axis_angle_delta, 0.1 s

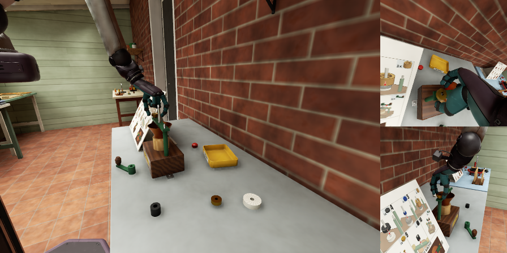R 467 -214 192, 1 1 -100, 59 -81 0, 43, tips 15 17 124, 24 76 125, 7 76 126, -10 40 66, -21 39 60. Base. Camera 93 -791 348, 67 68 -31, 71 -71 -2

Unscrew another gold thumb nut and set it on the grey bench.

position: -0.2 0.1 0.1; rotation: -0.01 0.01 -1.00 34.3; gripper: 4.3; thumb: 0.0 0.0 0.0; index: 0.0 0.0 0.0; middle: 0.0 0.0 0.0; ring: 0.0 0.0 0.0; little: 0.0 0.0 0.0
base: 0.0 0.0 0.0
